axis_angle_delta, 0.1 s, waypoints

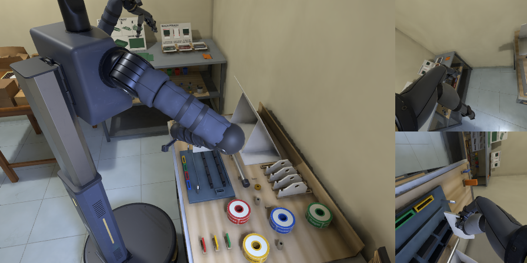R 371 -201 95, 49 -38 -78, 49 86 -11, 0, tips 15 39 125, 21 54 126, 4 53 125, -12 49 121, -27 48 108. L 528 295 481, 0 0 -100, -100 0 0, 96, tips 15 12 123, 21 -106 124, 4 -106 125, -13 -107 122, -28 -104 102. Base. Camera -305 -808 891, 58 53 -62, 67 -75 -1

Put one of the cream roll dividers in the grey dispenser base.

right position: 0.0 0.0 -0.1; rotation: -0.29 -0.96 0.02 0.4; gripper: 0.1; thumb: 0.1 3.2 -1.6; index: -0.2 -2.3 -1.1; middle: 0.0 -0.5 -0.2; ring: 0.1 -0.6 -0.2; little: -0.1 0.0 0.1
left position: 0.0 0.0 0.0
base: 0.1 0.0 0.0
